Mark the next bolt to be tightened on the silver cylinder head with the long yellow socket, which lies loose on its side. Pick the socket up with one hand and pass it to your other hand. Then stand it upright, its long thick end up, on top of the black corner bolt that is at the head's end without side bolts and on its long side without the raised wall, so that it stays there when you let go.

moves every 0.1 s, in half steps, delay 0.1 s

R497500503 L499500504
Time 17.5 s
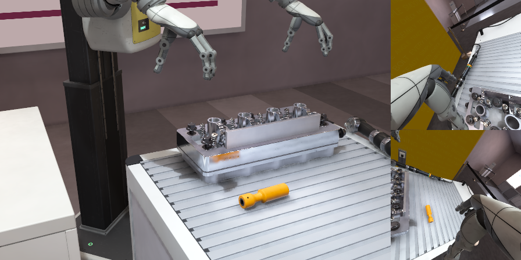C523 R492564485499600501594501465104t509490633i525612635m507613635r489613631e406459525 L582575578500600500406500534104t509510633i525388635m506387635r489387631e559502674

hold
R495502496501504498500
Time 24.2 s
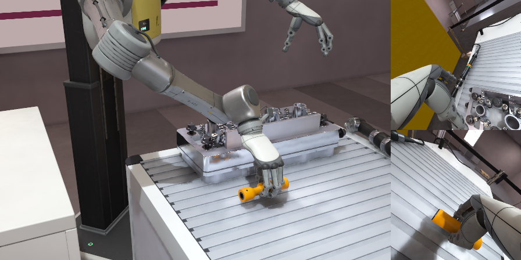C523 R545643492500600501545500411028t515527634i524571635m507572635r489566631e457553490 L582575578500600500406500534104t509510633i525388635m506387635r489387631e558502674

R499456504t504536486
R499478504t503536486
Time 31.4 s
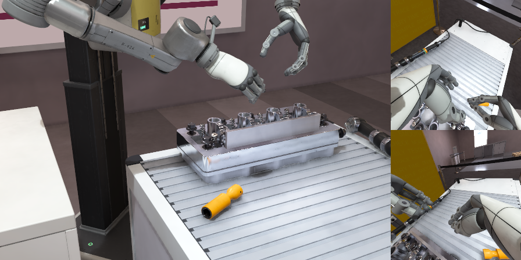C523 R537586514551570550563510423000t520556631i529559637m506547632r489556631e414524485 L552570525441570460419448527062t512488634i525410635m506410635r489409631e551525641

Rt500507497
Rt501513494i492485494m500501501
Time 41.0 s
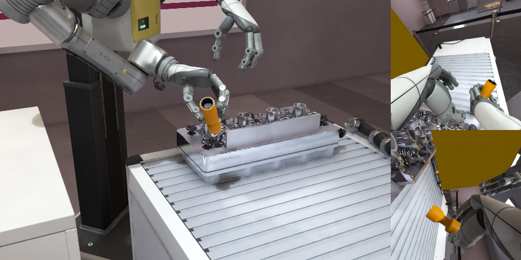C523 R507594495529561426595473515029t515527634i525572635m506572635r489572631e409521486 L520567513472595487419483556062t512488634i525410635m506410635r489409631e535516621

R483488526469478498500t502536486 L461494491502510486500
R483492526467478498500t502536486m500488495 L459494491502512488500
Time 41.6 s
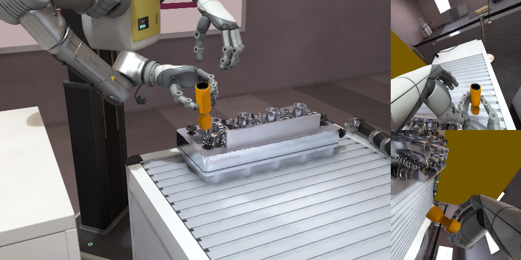C523 R503590502551531420586480547029t515527634i525572635m506572635r489572631e406522487 L508565509485599493424493565062t512488634i525410635m506410635r489409631e525512614

R486504517468478496500t501536486 L472496495502510488500
R489504515468478496500t501536486 L473498498502512488500
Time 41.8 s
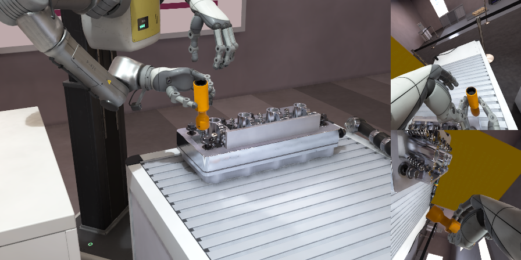C523 R502590504558521421581485556029t515527634i525572635m506572635r489572631e405523487 L505565508490599495426496568062t512488634i525410635m506410635r489409631e522510612

R492504512469478498500t501536486 L477496499502512486500
R493502508472480497500t501536486 L483496501502510488500
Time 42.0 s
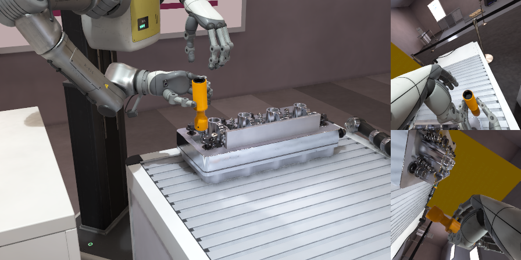C523 R501590505565511425576491564029t515527634i525572635m506572635r489572631e405523487 L503565507494600496429499571062t512488634i525410635m506410635r489409631e520509611

R494502506475484498500t501536486r500495499 L487498502501508490500e478514482
R496502505484490499500t501536486 L491498501501506492500
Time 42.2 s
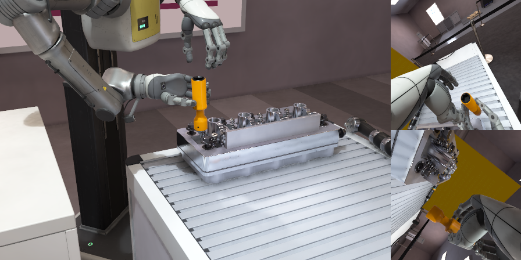C523 R500590505570502429571497570029t515527634i525572635m506572635r489572631e404523487 L501564507498600497432501573062t512488634i525410635m506410635r489409631e518508610

R499498504494494500500t501536486 Le487522487
R499498504498498499500t501536486
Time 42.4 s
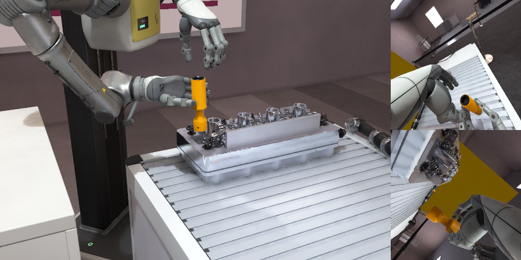C523 R500591506572498431569500572029t515527634i525572635m506572635r489572631e404523487 L501564506501600497433503574062t512488634i525410635m506410635r489409631e517509609

Rt501536486
R499498504t501536486
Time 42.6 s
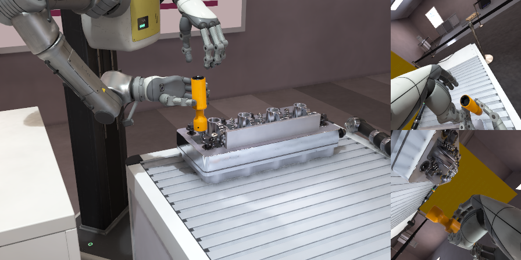C523 R500591506573498431569500573029t515527634i525572635m506572635r489572631e404523487 L501564506501600497433503574062t512488634i525410635m506410635r489409631e518510609

Rt501536486
Rt501536486
Rt501536486
Rt501536486
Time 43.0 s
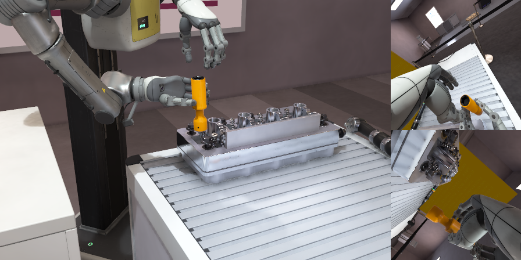C523 R500590506573498431569500573029t515527634i525572635m506572635r489572631e404523487 L501564506501600497433503574062t512488634i525410635m506410635r489409631e518510609

Rt501536486
Rt501536486
Rt501536486 L496500505500504500500
Rt501536486 L495504503503510499500
Rt501536486 L496524501503516497500e486506491
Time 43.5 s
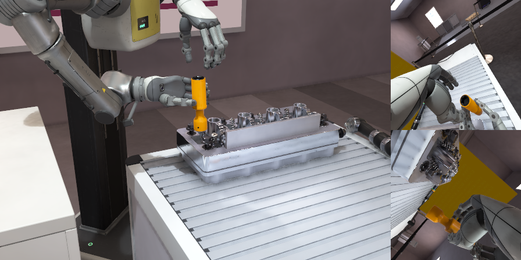C523 R500590506573498431569500573029t515527634i525572635m506572635r489572631e404523487 L501565506501600497434503575062t512488634i525410635m506410635r489409631e518510609

Rt501536486 L494548500504522495500t500499500i500501500m500501500r500501500e484506491
Rt501536486 L496556501503518497500t501495500i500505500m500504500r500505500
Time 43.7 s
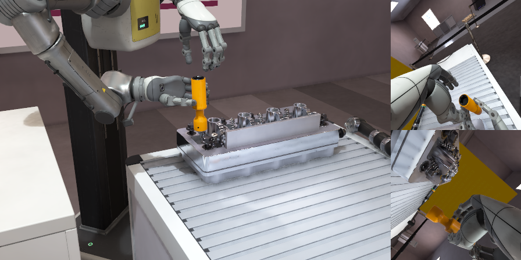C523 R500590506573498431569500573029t515527634i525572635m506572635r489572631e404523487 L501567506502600499438502579062t512488634i525410635m506410635r489409631e518510609

Rt501536486 L497550503501510498500t501492500i500508500m500508500r500508500e489524488
Rt501536486 L498534506t502490500i500510500m500510500r500510500
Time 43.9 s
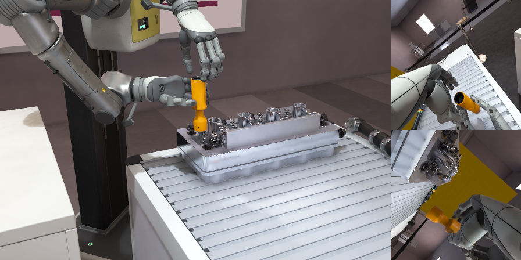C523 R500590506573498431569500573029t515527634i525572635m506572635r489572631e404523487 L500573506503600500444502583059t513487634i525411635m506411635r489411631e517511609

Rt501536486 L498516506t502490500i500511500m500511500r500510500
Rt500536486 L498506506t502491500i500511500m500511500r500511500
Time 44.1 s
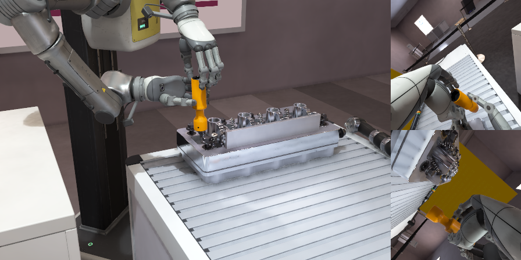C523 R500590506573498431569500573029t515527634i525572635m506572635r489572631e404523487 L500577506504600500446502584047t513481634i525417635m506417635r489417631e517512608

Rt500536486 Lt501491500i500511500m500511500r500511500
Rt500536486 Lt501491500i500501500m500499500r500505500
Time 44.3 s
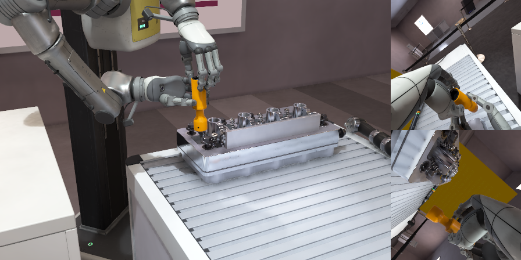C523 R500590506573498431569500573029t515527634i525572635m506572635r489572631e404523487 L500578506504600500446502584034t514475634i525424635m506424635r489423631e517512608

Rt500536486 Lt500497499i500503499m500501499r500503500
Rt500536486 Lt501483494i499510496m500506497
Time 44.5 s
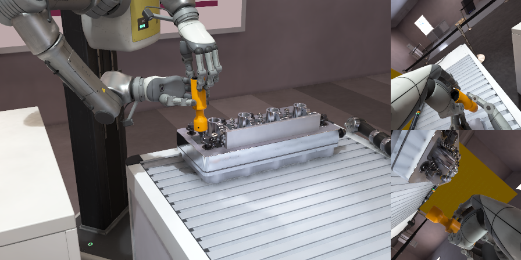C523 R500591506573498431569500573029t515527634i525572635m506572635r489572631e404523487 L500578506504600500446502584030t515472634i525427636m506426636r489429631e517512608

Rt500536486 Lt502471489i498520494m500512496
Rt500536486 Lt502474491i498518495
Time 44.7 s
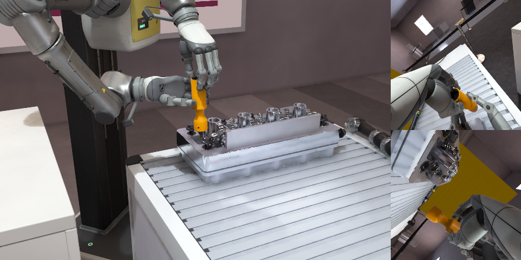C523 R500590506573498431569500573029t515527634i525572635m506572635r489572631e404523487 L500578506504600500446502584029t515471634i525426635m506425635r489430631e517512608

Rt500536486 Lt501479493i498516496r500501500
Rt500536486 Lt501479493r500502500
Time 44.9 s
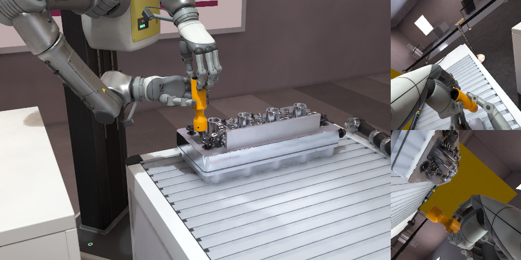C523 R500590506573498431569500573029t515527634i525572635m506572635r489572631e404523487 L500578506504600500446502584027t515470633i525427635m506426635r489431631e517512608

Rt500536486 Lt501478493
Rt500531489i498483495m500490496 Lt501478493m500510497
R499498502500498500500t499513497i499493499m500496499r500498500 Lt501478493
Rt500499500i500501500m499500500r500501500 Lt501478493
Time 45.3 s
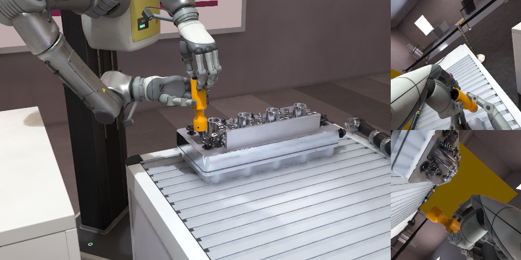C523 R500590506572498431569500573029t515527634i525572635m506572635r489572631e404523487 L500578506504600500446502584027t515470633i525427635m506426635r489432631e517512608

Rm500501500 Lt502476492i498517495m500511497
R499498504r500501500 Lt502473490i497519494m500512496
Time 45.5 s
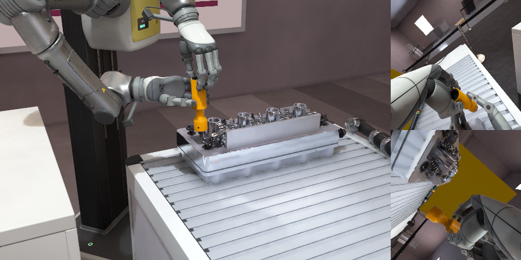C523 R500590506573498432568500573031t515526634i525573636m506573635r489573632e404523487 L500578506504600500446502584027t515470633i525427635m507426635r489432631e517512608

Rt500500499i500501500m500501500r500501500 Lt502473490
Rt500499500i500502500m500502500r500502500 Lt501478493i498515496m499510497
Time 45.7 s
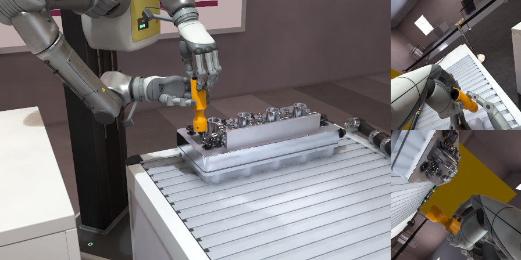C523 R500590506573498432568500573033t514525634i525574635m506574635r489573632e404523487 L500578506504600500446502584027t515470633i526428635m507426636r489432631e517512608

Rt499494500i500506500m500506500r500507500 Lt501478493
Rt499491500i500509500m500509500r500509500 Lt501478493
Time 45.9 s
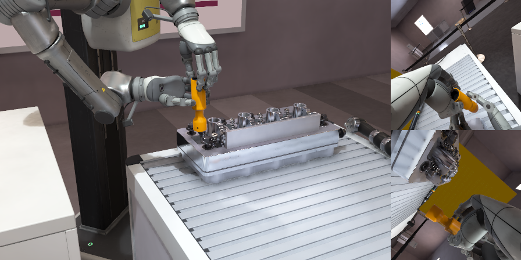C523 R500590506573498432568500573034t514525634i525575635m506575635r489574632e404523487 L500579506504600500446502584027t515470633i525428635m507426636r489432631e518512608

Rt498491500i500511500m500511500r500511500 Lt501478492i498515495
Rt499491500i500511500m500511500r500511500 Lt501478493
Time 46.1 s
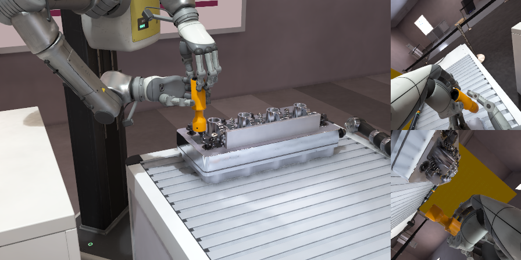C523 R500590506573498432568500573044t514520634i525580635m506580635r489580632e404523487 L500579506504600500446502584027t515470633i526428636m506426636r489432631e517512608

R487500515m500507500 Lt501478493
R469500530i500503500 Lt501477493
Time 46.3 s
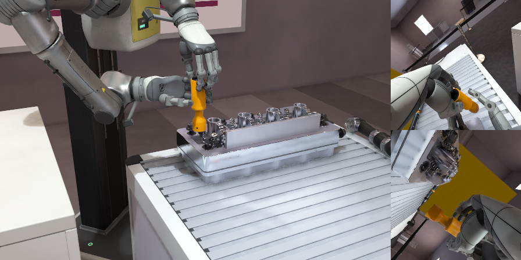C523 R500590506573498432568500573057t513515634i525587635m506587635r489587632e404523487 L500579506504600500446502584027t515470633i526428635m506427636r489432631e517512608

R455498540t500499500 L498496508t501477493
R449498546 L496496511t501477493
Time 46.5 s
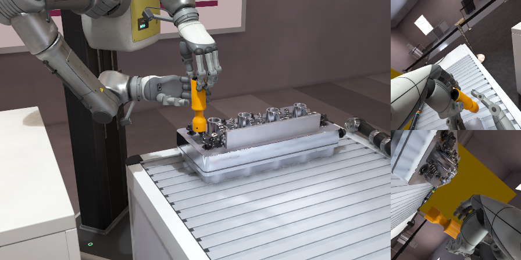C523 R497591508573498432568500573063t512512634i525590635m506590635r489590632e403523487 L500579506503600500446502584027t515470633i526428635m506427636r489432631e517512608

R453496535 L496496530t501477493e503484505
R462494519499502497500 L497496554499498502500t501477493e511458516
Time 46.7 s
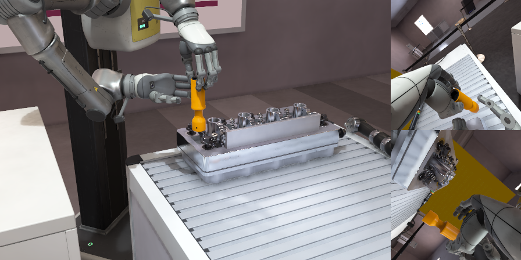C523 R492590513573499432568500573063t512511634i525590635m506590635r489591632e402523487 L500579506504600500446502584027t515471634i526428635m506427636r489432631e518512609

R470492507 L497496581499496502500t501475491e522440530
R472490503499504496500 L494496601501496503500t502471490i497517495m500510496
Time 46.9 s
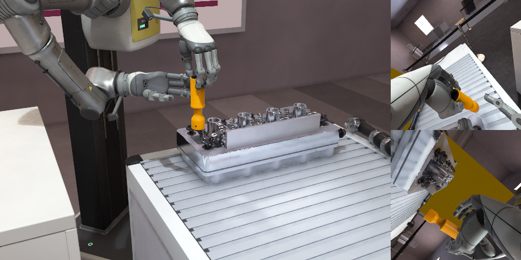C523 R488590514573498431569500573063t512511634i525590635m506590635r489591632e400523488 L500579511503600499445502584027t515471634i526428635m506427636r489432631e520506611

R472488501499504496500 L492496613501496503500t502469488i497520493m500512495
R474490502499504496500 L492500615503496503500t502471489i497524492m500516494
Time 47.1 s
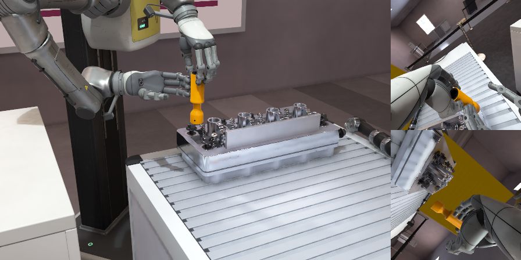C523 R485589515572497431569499572063t512511634i525590635m506590635r490594632e399522488 L500578521503600499444502583026t516468633i526426636m506425636r489432631e524499617

R476490503 L492498609503496503500t502470488
R477492501499504497500 L491498598503496503500t502470488
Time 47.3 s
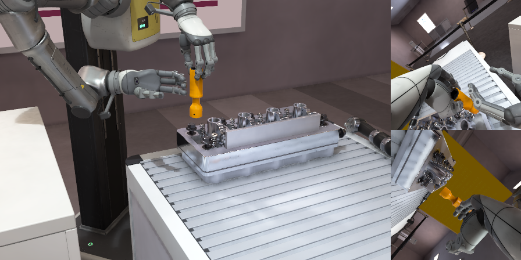C523 R482588514571496430570498571063t512511634i525590635m506590635r489591632e398521489 L499579533502600499443502582026t516468633i526427636m506425636r489432631e529495622

R482494503 L494498576503496503500t502469487i496522492m500514494
R489498503501502498500 L496498551t502469487
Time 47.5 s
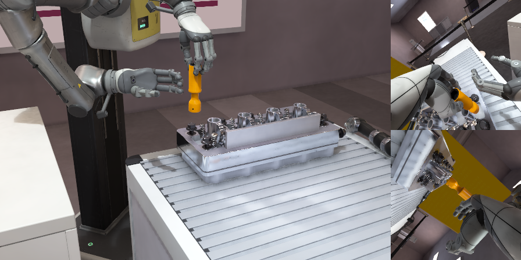C523 R480587514570495429571498571063t512511634i525590635m506590635r489591632e397520489 L498579543500600499442501581026t515469633i526428636m506426636r489432631e532491628

R495500503501502498500 L498498527502498501500t502469487
R497500501 Lt502470489i498521493m501513495
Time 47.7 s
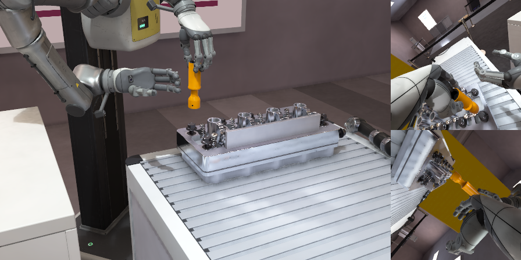C523 R478586514570495429571497570063t512511634i525590635m506590635r489591632e397520489 L498579549500600499441500581026t515469633i525428635m506426636r489432631e534490630

Lt501474491i498519494m501512496
Lt500479493i498516495m501510496
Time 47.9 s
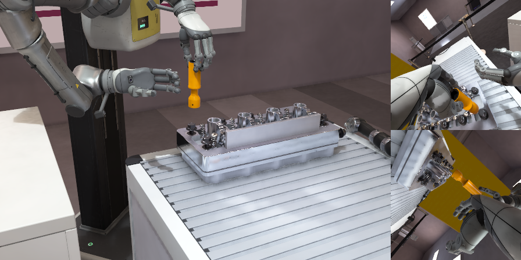C523 R478587514570495428572497570063t512511634i525590635m506590635r489591632e397520489 L498579550500600499440500580026t515469633i525428635m506426636r489432631e534490631

Lt500479493i497515495
Lt500479493
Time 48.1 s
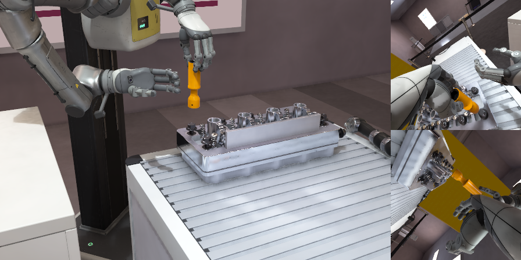C523 R478587514569495428572497570063t512511634i525590635m506590635r489591632e397520489 L498579550500600500440500580026t515470633i526428635m506426636r489432631e534490631

Lt500478493
Lt500478493
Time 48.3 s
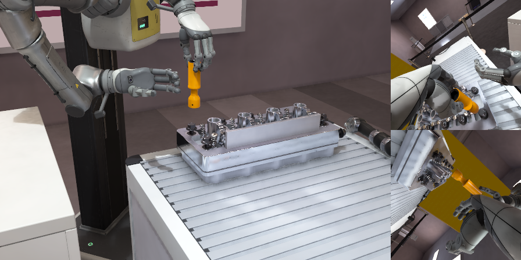C523 R478587514569495428572497570063t512511634i525590635m506590635r489591632e397520489 L498579550500600500440500580027t515470633i525428635m506426635r489432631e534490631

Lt500478493
Lt500478493
Lt500478493
Lt500478493
Lt500478493
L497496503t500478493
Lt500478493
L499496504t500478493
Lt500478493
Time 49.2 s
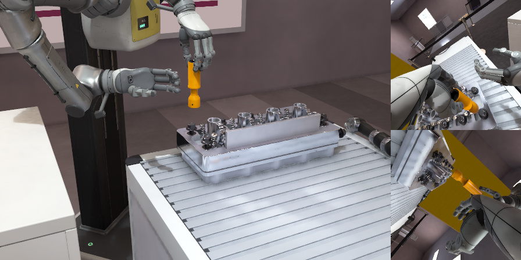C523 R478587514569495428572497570063t512511634i525590635m506590635r489591632e397520489 L498579550500600500440500580027t515470633i525428635m506427635r489432631e534490631

Lt500478493
L497504503t500478493
